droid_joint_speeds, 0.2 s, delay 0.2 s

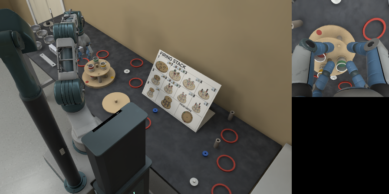R joints 15 24 44 69 3 67 34, 591 -358 928, -1 -1 -100, 25 -97 1, 45, tips 0 -32 158, 32 0 158, 0 32 157, -32 0 157. Torso joints 594. Base. Camera -548 265 1907, 47 -48 -74, -72 -70 0

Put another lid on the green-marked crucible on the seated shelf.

[-0.40, 0.13, 0.16, 0.13, -0.05, -0.28, 0.31, 0.72, 0.000, 0.000, 0.000, 0.000, 0.000, 0.000, 0.000, 0.000, 0.000, 0.000, 0.000, 0.000, -0.001, 0.000, 0.000, 0.00]
